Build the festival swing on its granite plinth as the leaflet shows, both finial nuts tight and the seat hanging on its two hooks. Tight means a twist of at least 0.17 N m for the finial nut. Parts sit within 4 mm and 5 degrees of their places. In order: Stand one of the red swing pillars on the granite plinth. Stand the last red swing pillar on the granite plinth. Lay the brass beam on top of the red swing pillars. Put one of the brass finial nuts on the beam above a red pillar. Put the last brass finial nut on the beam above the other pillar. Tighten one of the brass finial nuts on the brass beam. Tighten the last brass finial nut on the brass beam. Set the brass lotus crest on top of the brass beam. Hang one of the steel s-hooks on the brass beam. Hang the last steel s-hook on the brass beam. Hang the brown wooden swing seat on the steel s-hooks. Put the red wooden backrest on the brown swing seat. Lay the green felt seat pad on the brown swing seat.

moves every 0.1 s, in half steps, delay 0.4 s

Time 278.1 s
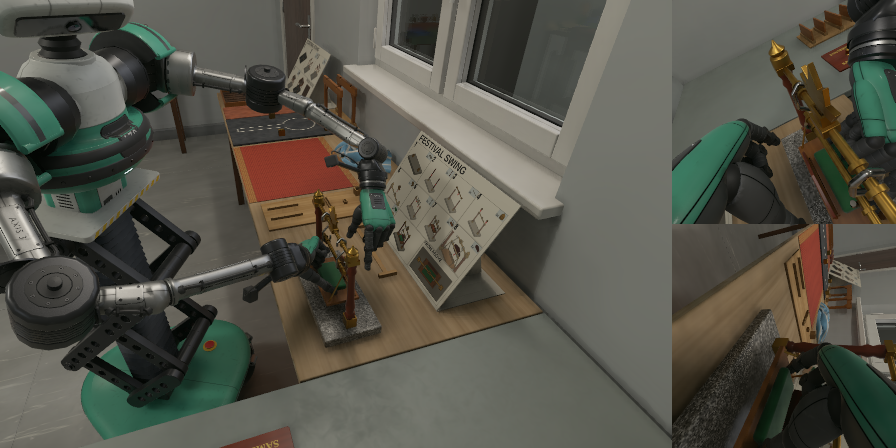C535 R497657419562576520468500595062t515495625i515599625m506545562r490543556l478542551e414596338 L516642426475597493468499595071t515512623i515395624m506456574r490460566l479460559e458576501

hold
hold
hold
Ri501504499
Ri501505498
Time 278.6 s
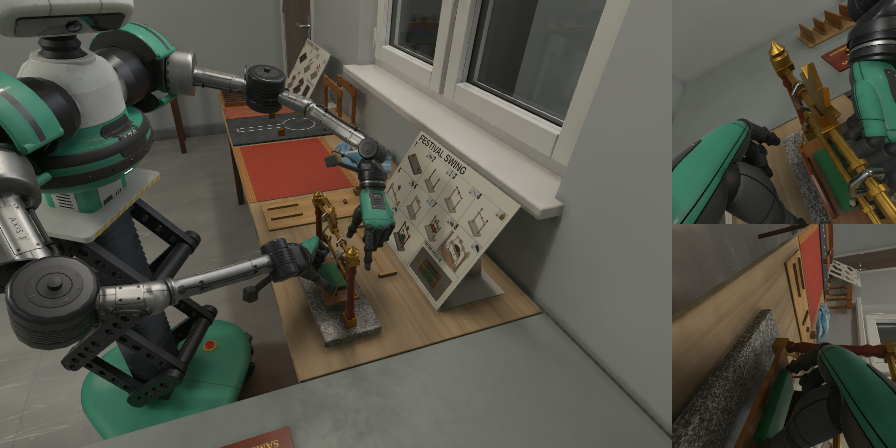C535 R497657419562576520468500595066t515491624i515600625m506545562r490543556l478542551e414596338 L516642426475597493468499595071t515512623i515395624m506456574r490460566l479460559e458576501

Ri500504499
Rm500499504r500498504l500499503
Rm500499505
Rt500499500m500499507r500499503
Rm500500506r500498504l501498503
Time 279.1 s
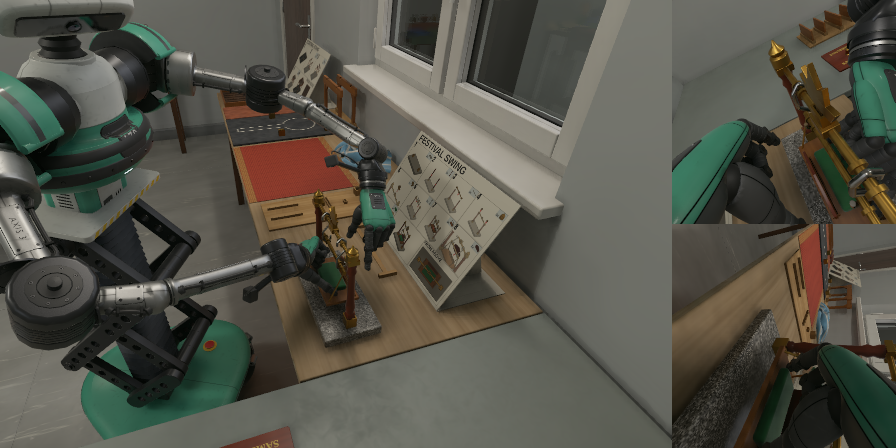C535 R497657419562576520468500595067t515491624i516602625m506545562r490543556l478542551e414596338 L516642426475597493468499595071t515512623i515395624m506456574r490460566l479460559e458576501

Rt500499500m500500506l501499503
Rr500498504
Rr500500502l500500502
Rm500500501r500500502
R499498499r500500502l500500502
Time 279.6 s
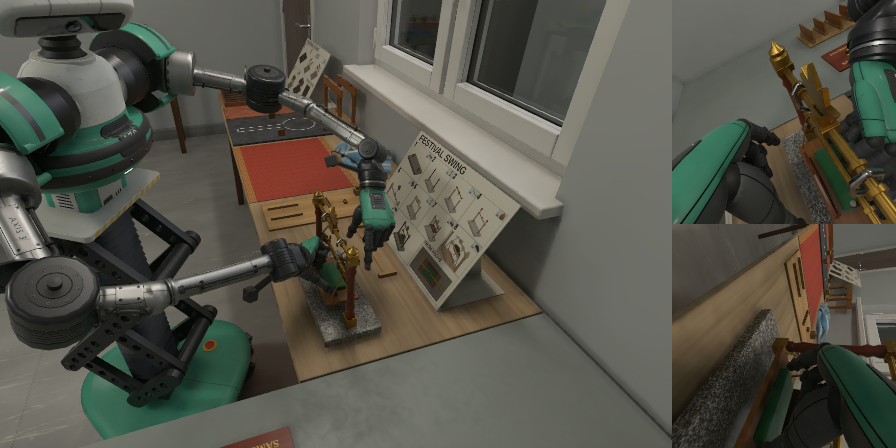C535 R497657419562576520468500595068t515490624i515603624m506543571r490540562l478539556e414596338 L516642426475597493468499595071t515512623i515395624m506456574r490460566l479460559e458576501

R490490495r500500502
R476482492
R462478488r500501501l501500501
R453480484
R446480482
R444478481
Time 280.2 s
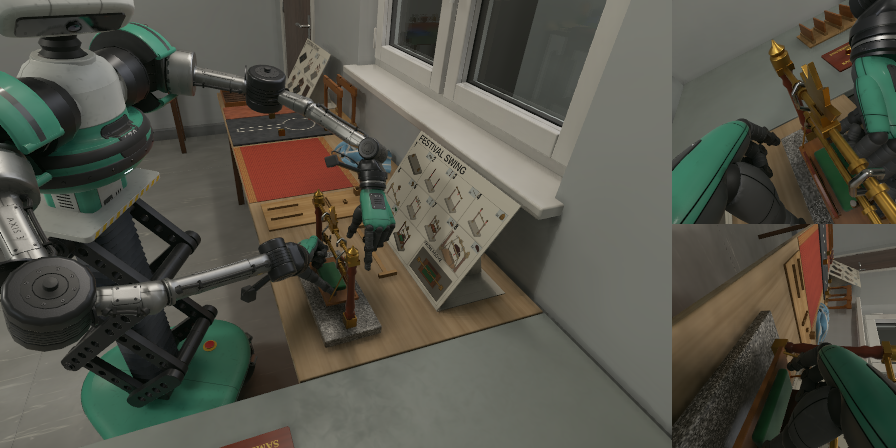C535 R495655418562576520469500595068t515490624i515604624m506543574r490540566l478540559e412595336 L516643426475597493468499595071t515512623i515395624m506456574r490460566l479460559e458576501

R446470482l500499500
R450464484
R458468487e473470473
R472478490e481476482
R485488495
